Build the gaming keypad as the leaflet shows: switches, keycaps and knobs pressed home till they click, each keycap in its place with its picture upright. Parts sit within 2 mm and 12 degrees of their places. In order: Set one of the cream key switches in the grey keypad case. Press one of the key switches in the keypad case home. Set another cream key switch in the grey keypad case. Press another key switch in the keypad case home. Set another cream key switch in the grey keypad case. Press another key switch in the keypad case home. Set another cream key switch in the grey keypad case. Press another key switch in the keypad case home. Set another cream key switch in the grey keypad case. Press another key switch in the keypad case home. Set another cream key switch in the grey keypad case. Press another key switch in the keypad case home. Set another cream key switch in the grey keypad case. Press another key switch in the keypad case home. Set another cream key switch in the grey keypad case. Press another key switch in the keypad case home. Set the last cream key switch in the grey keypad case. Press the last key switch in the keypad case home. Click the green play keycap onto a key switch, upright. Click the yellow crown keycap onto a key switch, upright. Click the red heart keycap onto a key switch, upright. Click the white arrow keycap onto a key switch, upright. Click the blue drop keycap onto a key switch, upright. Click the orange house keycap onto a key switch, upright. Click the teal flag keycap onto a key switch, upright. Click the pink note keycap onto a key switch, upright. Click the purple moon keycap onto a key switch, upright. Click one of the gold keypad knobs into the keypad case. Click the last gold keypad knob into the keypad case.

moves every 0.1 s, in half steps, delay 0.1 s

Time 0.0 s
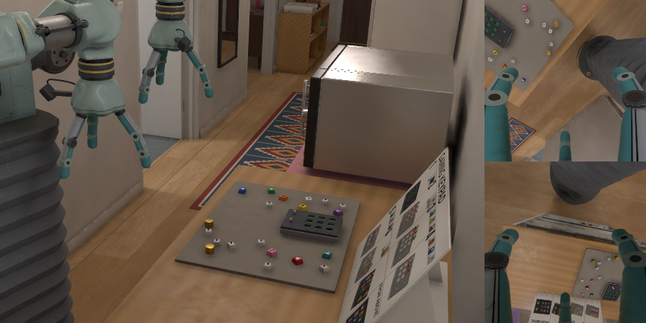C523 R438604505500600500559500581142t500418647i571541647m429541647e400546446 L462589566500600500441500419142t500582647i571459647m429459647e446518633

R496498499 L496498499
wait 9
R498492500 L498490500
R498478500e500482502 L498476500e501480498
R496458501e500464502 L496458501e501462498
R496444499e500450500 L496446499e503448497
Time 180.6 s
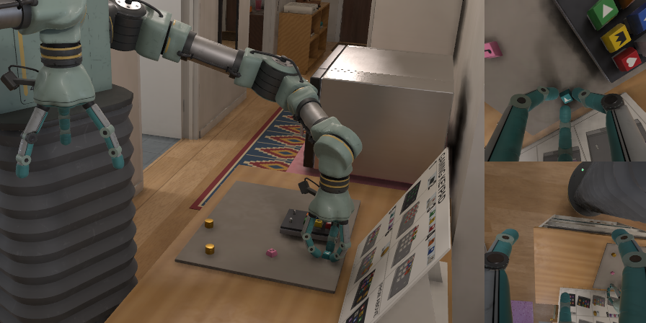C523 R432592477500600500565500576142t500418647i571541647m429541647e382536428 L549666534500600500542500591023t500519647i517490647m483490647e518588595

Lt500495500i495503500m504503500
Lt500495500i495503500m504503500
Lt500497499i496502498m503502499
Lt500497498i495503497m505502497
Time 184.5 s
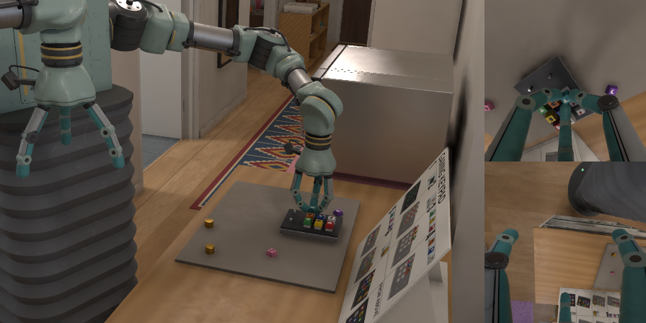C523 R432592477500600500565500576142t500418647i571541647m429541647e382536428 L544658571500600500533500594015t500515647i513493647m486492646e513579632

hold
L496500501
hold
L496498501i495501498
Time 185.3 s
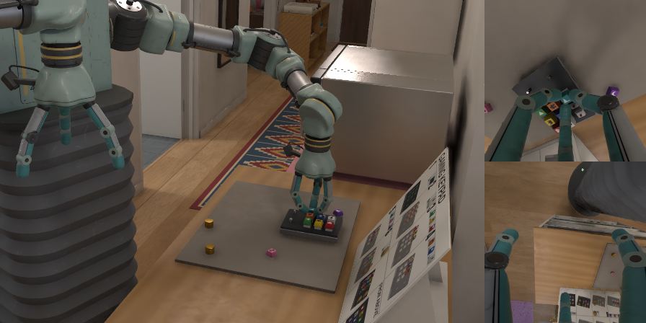C523 R432592477500600500565500576142t500418647i571541647m429541647e382536428 L544659571500600500533500594015t500515646i513492647m486492646e513580632

L496506501489500490500
L496506501490500492500m511505495
hold
L498504500498500499500
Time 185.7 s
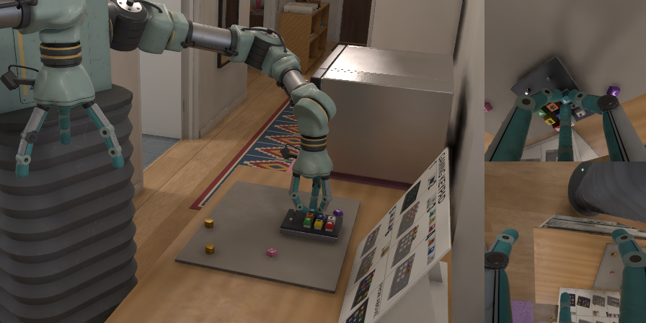C523 R432592477500600500565500576142t500418647i571541647m429541647e382536428 L544660571505600493533504594013t500514646i512493646m486492646e511580636

hold
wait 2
L498500499
L498498499t500495498i492504496m508504496
L498496499t500498500i497501499m503501499
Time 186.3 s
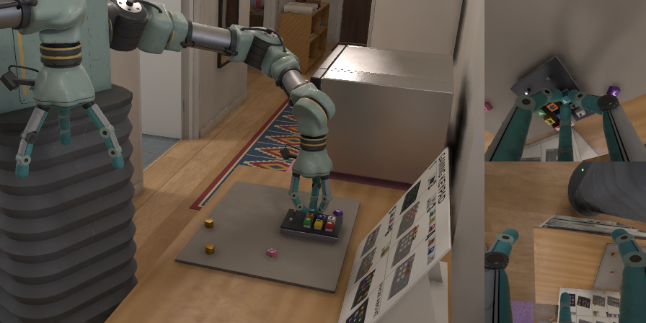C523 R432592477500600500565500576142t500418647i571541647m429541647e382536428 L544660571505600493533505594013t500514646i512493646m486492646e511580636

L498494499502500500500t500501500i501500500m499500500
L498488499507500504500t500502500i502499500m498499500
L498484499513500511500
L498476499
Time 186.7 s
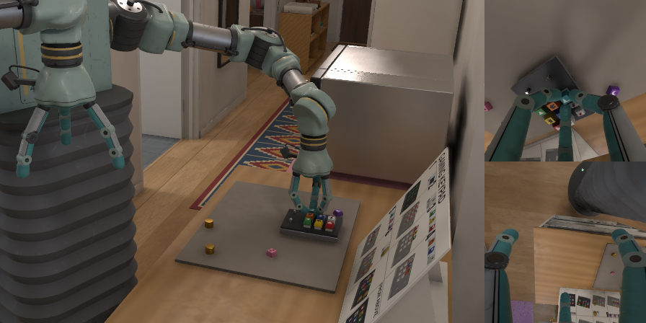C523 R432592477500600500565500576142t500418647i571541647m429541647e382536428 L544659571504600496533503594017t500516646i514492646m485492646e512580634

L495474497507502504500t500504500i504497500m498498500
L489472490502504501500t500505500i505497500m497498500
L482474478502506500500t500505500m497498500
L467482455500508500500
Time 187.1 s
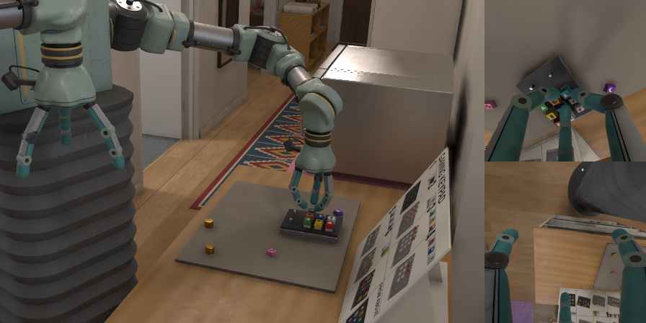C523 R432592477500600500565500576142t500418647i571541647m429541647e382536428 L543655570500600500535500594024t500520646i518490646m482490646e514578632

L456490435500510500500
L444496419500510500500e519510442
L440498412500510500500
L437498410500510500500
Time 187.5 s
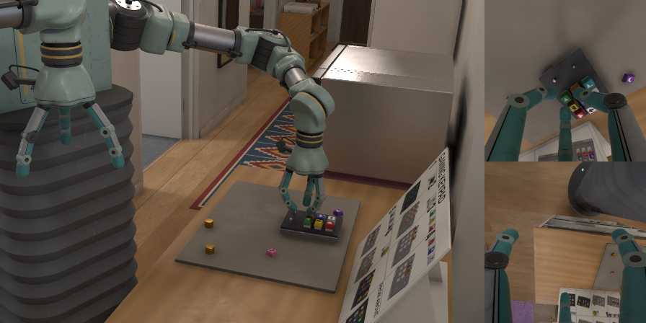C523 R432592477500600500565500576142t500418647i571541647m429541647e382536428 L537653560500600500539500592028t500522646i519489646m481489646e516579626

L437498410500510500500
L440502414500510500500
L444510421500510500500
L457522440500510500500
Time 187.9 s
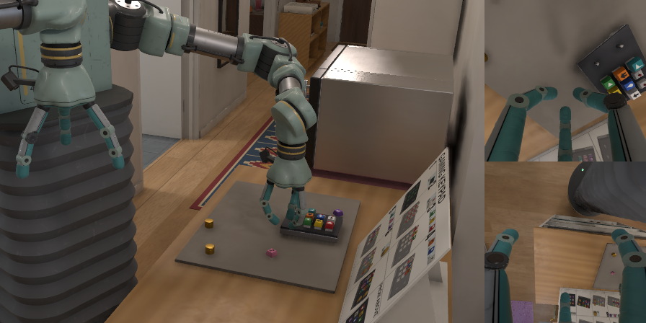C523 R432592477500600500565500576142t500418647i571541647m429541647e382536428 L524654541500600500546500589028t500522646i519489646m481489646e519583609

L470530460500508500500
L483530481
L490524494
L496512501498502500500
